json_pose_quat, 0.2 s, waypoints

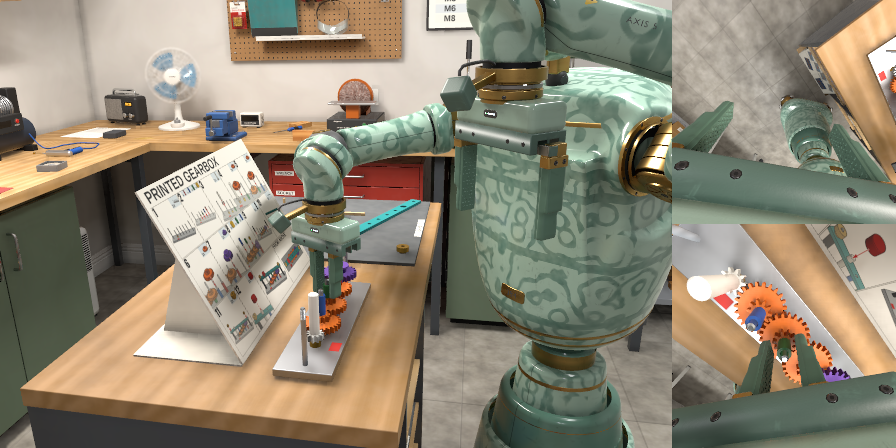R 517 -58 75, 0 0 -100, 35 -94 0, 26. L 486 305 295, 0 0 -100, 0 -100 0, 110. Base. Camera 932 771 490, -44 -84 -31, -88 47 -3
{"right": {"position": [0.517, -0.058, 0.075], "rotation": [0.001, -0.984, -0.176, 0.000], "gripper": 0.026}, "left": {"position": [0.486, 0.305, 0.295], "rotation": [0.000, 1.000, 0.000, -0.001], "gripper": 0.110}, "base": [0.000, 0.000, 0.000]}

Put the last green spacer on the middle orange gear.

{"right": {"position": [0.516, -0.057, 0.075], "rotation": [0.001, -0.984, -0.177, 0.000], "gripper": 0.024}}
